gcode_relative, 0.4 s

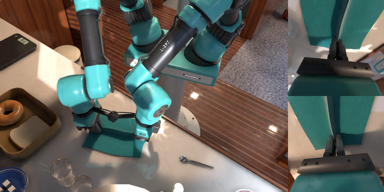R 656 -125 20, -4 18 -98, 99 16 -1, 7. L 633 29 22, 3 -19 -98, -99 -17 0, 5. Camera 1033 180 714, -62 -21 -76, -34 94 1

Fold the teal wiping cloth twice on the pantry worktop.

T1 G91 G1 X-1.7 Y7.1 Z52.2 A1.4 B0.0 C0.0 S7.3
T2 G91 G1 X-0.9 Y8.0 Z51.8 A-1.5 B-0.4 C-0.4 S3.1
